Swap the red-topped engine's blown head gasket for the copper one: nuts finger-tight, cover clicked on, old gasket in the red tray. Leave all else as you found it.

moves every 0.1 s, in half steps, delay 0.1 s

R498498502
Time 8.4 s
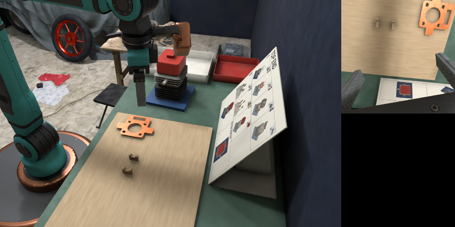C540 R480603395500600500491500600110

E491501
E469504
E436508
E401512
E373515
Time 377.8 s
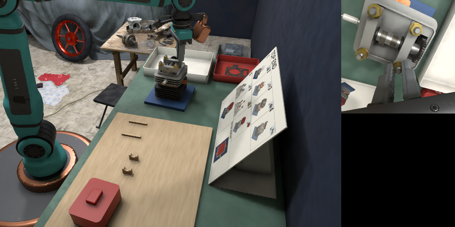C540 R509627484500600500492500600012

R498498498500640498500
R500498498500628498500
R499498498497596499500
R499498498498558501500
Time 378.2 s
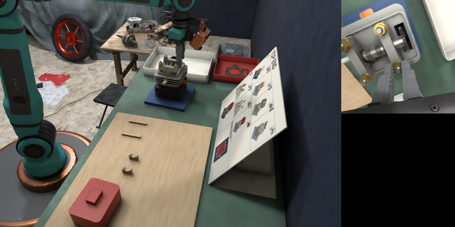C540 R509627485500600500560500580012

hold
hold
hold
hold
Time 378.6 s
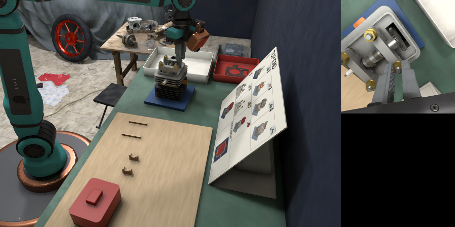C540 R509627485500600500569500573012

R499498499500522500500
R499498499499546499500
R499498499499564499500
R500498497498572499500
R500498497500574500500
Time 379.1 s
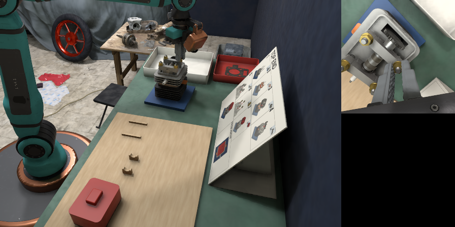C540 R509627485500600500584500554012

R499498497500574500500
R499498497500574500500
R499498497500574500500
R498498498500576500500
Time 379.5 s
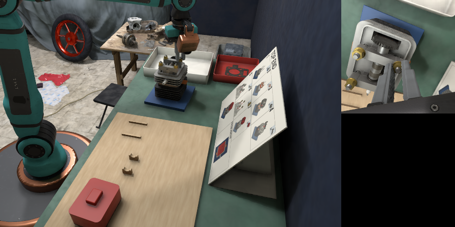C540 R509627485500600500598500521012

R498498498500574500500
R498498498500500500500
hold
R498498500
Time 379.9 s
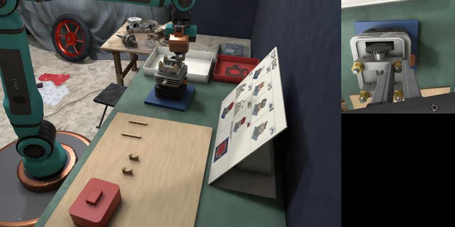C540 R509627484500600500599500486013

hold
hold
R498498500500500500515
R498498500500500500512
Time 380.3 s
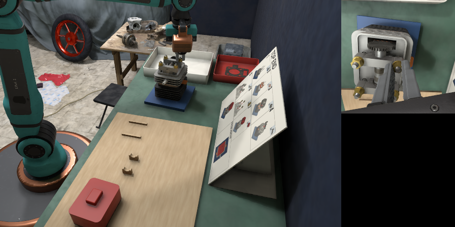C540 R509627484500600500600500501012

hold
R498486500
R498470500500500498500
R496448492500498498500
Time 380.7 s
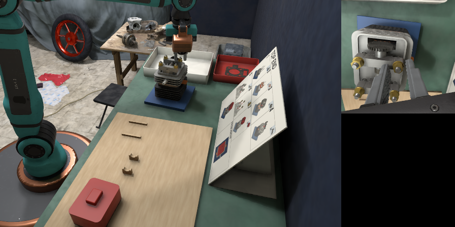C540 R509627484499600500600501501024

R490434480500494498536
R478436452500488498500
R461452415500482500500
R448476380500476500500
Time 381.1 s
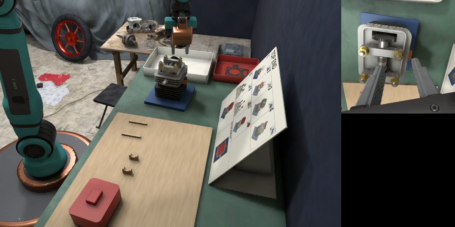C540 R508619482500600500600500503052

R436500358500470500500
R432518345500464500500
R428528341498460500500
R428534338498458500500
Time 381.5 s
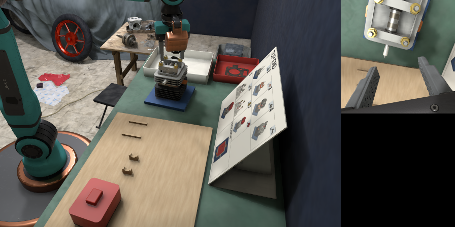C540 R499617462500600501598499518060

R428534338498456500500
R428536340498456499500
R428536338497454501500
R428536338497452501500
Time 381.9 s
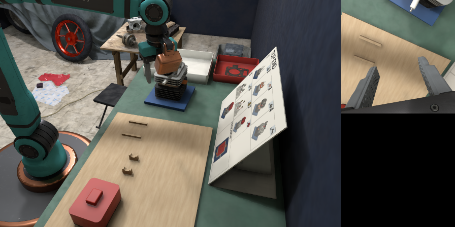C540 R487623433501600501590499544060

R429536338497452501500
R428536338497452501500
R429536338497452500500
R428536338497454500500
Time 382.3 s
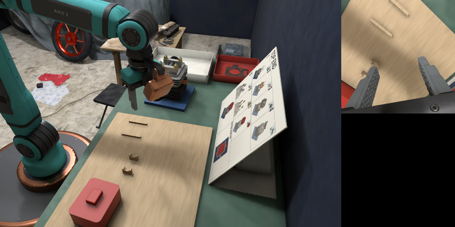C540 R477628410500600501577499563060

R428536340497454500500
R429538339497456500500
R429538338497458500500
R429538341497462500500
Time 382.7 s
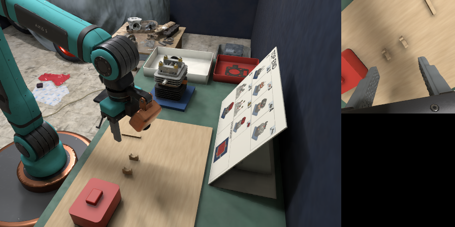C540 R466634385500600501559499581060

R430540347497464499500
R439540364498470501500
R448540385496476502500
R461538414496482502500
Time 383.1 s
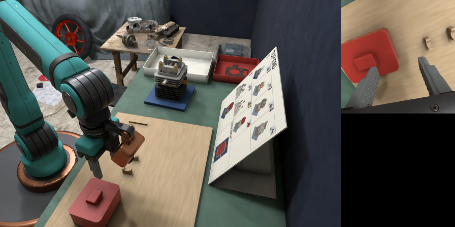C540 R456641360501600501541499591060

R472536442
R483528468498494501500
R492518484
hold
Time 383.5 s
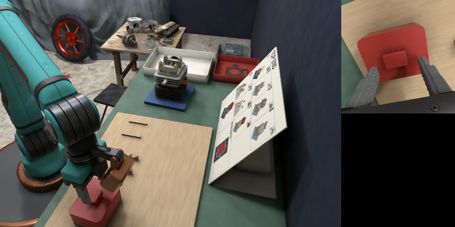C540 R451647349500600500534500594060

hold
hold
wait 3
R499496504
hold
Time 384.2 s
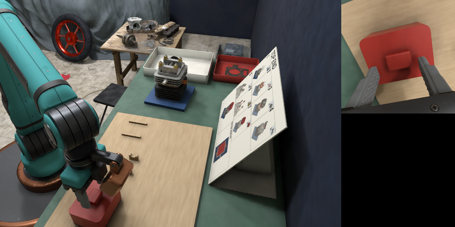C540 R450648348500600500534500594060

hold
hold
R497500503
R493512505
R491524505
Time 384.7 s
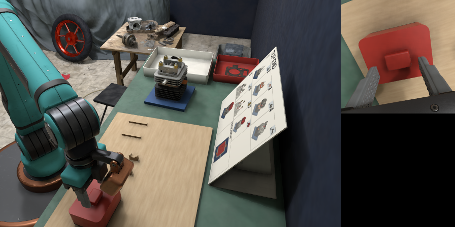C540 R451648348500600500534500594060

R491530505
R493528505
R497518503
R498508501499500498460
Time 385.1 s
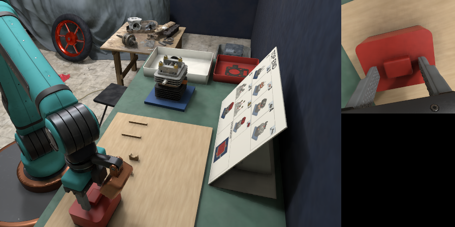C540 R450653349500600500534500594060

R498500501499500498460
R498498501500500500460
R496498501500500500460
R498496501
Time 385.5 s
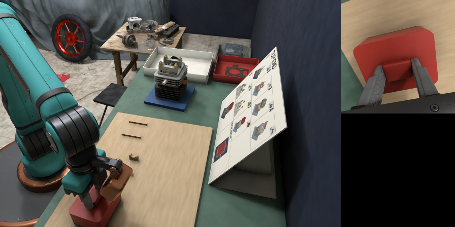C540 R450654348500600500534500594040

R498484501
R499466503
R501438510
R506414523
R517396553
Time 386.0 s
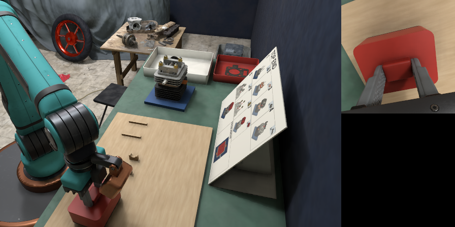C540 R450649349500600500534500594040

R528388584
R542394617
R550406639
R555422653
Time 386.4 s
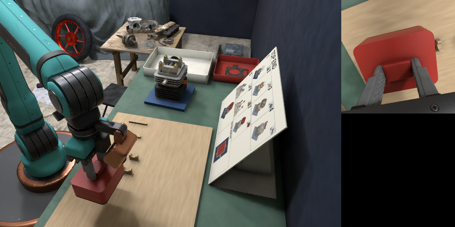C540 R454634359500600500534500594040

R557432660
R558438662
R559440664
R559440664
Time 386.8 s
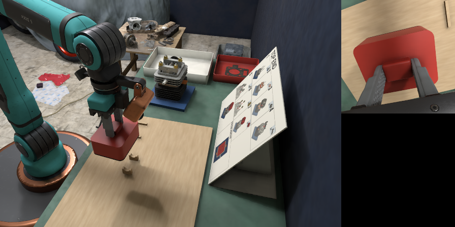C540 R464622387500600499534501594040

R559440666
R559440666
R559440666
R559442664
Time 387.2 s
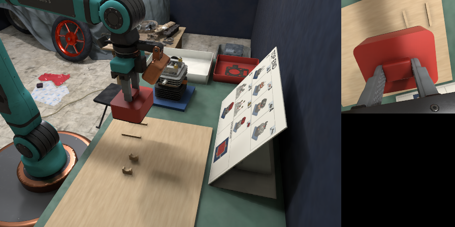C540 R472614410500600499534501594040

R559442664
R560442663
R561442665
R561442665
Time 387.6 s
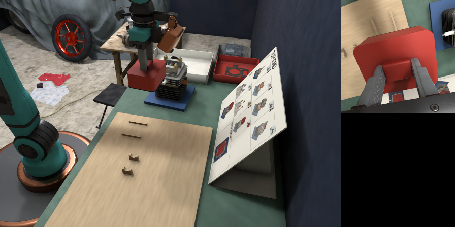C540 R483603439500600499534501594040

R559446666
R561462665
R557484660
R552524639
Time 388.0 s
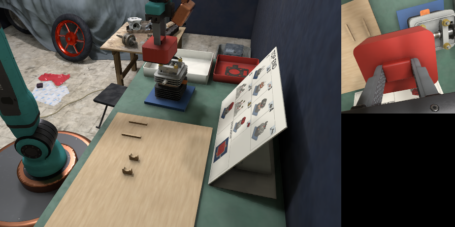C540 R492596462500600499534501594040

R540560611
R526580573
R515582541
R506570517
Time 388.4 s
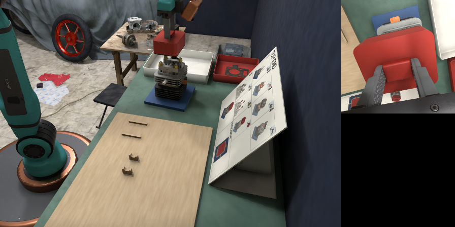C540 R499603481500600499534500594040

R502556506
R498546501
R497540499
R497538499
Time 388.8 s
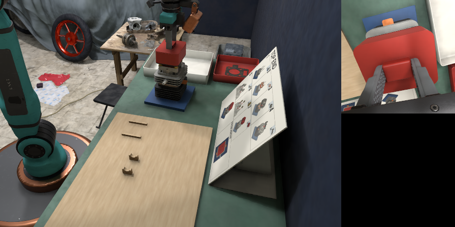C540 R500615484500600500534500594040

R497536499
R498526501
hold
hold
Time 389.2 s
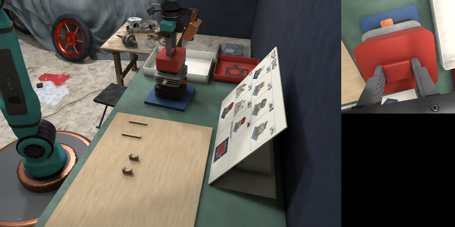C540 R500620484501600500534500594040

hold
R497496499
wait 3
R497496497
hold
hold
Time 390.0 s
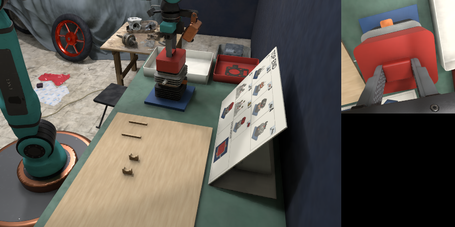C540 R500621483500600500534500594040

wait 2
R499498498
hold
R500502500
R500504500
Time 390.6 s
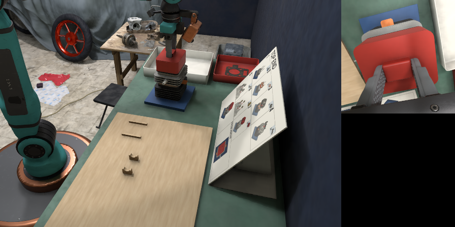C540 R500621483500600500534500594040

R500506500
R499508498
R497506499
R497506499
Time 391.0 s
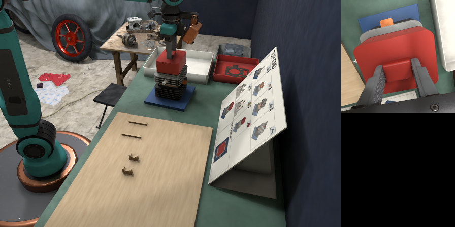C540 R500623483500600500534500594040

hold
R498506501
R497506499
hold
hold
R497502499
R497496499
hold
R497494499
hold
R497492499
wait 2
R497494499500500500530
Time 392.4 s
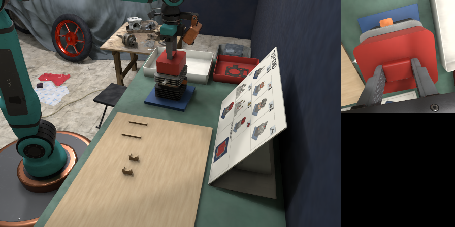C540 R501623483500600500534500594040

hold
hold
hold
R498490501
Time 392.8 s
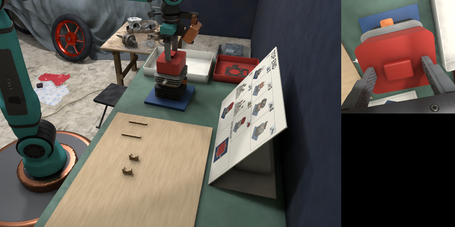C540 R500622483500600500534500594070

R498474501
R497452499
R497428499
R497414499
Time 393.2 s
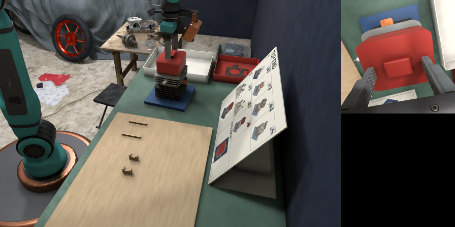C540 R500618483500600500534500594070

R497410499
R498418501
R498430501
R498450501
